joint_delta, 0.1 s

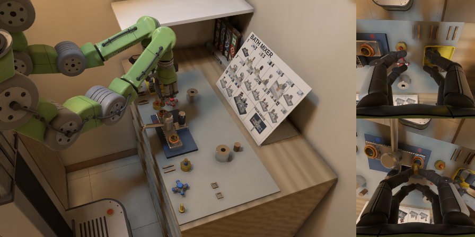R joints -37 26 31 54 124 143 57, 505 126 156, 0 -1 -100, -25 97 -1, 6, tips 19 -10 147, 18 12 147, -18 4 146, -18 -7 146. L joints 11 -20 80 43 47 -130 -53, 487 276 125, 0 0 -100, 0 100 0, 37, tips 19 26 147, 18 -26 146, -18 -26 147, -18 26 147. Torso joints 846. Base. Camera 280 -682 896, 22 66 -72, 95 -32 0

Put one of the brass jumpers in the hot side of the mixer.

R494511453511544444544494t500514494i500480491m500483491r500517491 L500500500500500500500501t500500500i500500500m500500500r500501500 B500500500
